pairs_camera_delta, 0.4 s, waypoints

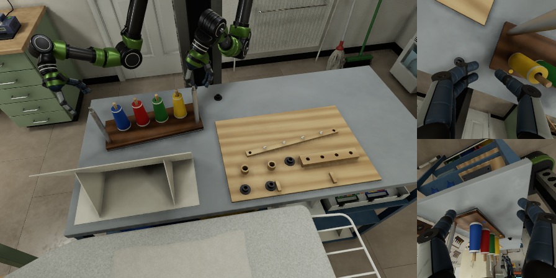R -543 -162 1044, 45 58 68, 12 -79 60, 110, tips 0 -65 146, 12 62 147, -12 63 147. L -33 -221 1001, 7 66 75, -89 38 -25, 28, tips 0 23 146, 12 -22 147, -12 -22 147. Base. Camera 813, -4 -60 -80

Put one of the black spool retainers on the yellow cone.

R: position x=+0 y=+0 z=+0 grip=+1 thumb thumb_x=+0 thumb_y=+0 thumb_z=+0 index index_x=+0 index_y=+0 index_z=+0 middle middle_x=+0 middle_y=+0 middle_z=+0 | L: position x=+76 y=-5 z=+113 rotation rx=+4.2 ry=-1.4 rz=+1.2 grip=+7 thumb thumb_x=+0 thumb_y=+3 thumb_z=+0 index index_x=+0 index_y=-4 index_z=+0 middle middle_x=+0 middle_y=-4 middle_z=+0 | base forward=+0 left=+0 turn_left=+0.0
